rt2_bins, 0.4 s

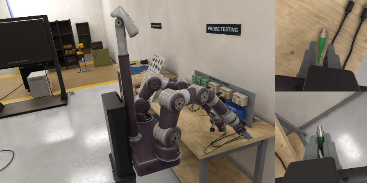R 593 -131 136, 60 -25 -76, -38 -92 0, 13. L 597 93 58, 51 18 -84, 33 -94 0, 20. Base. Camera -251 -939 867, 24 90 -35, 95 -29 -10

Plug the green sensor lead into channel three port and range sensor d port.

0 128 128 128 128 128 128 254 141 131 109 127 127 130 200 128 128 128
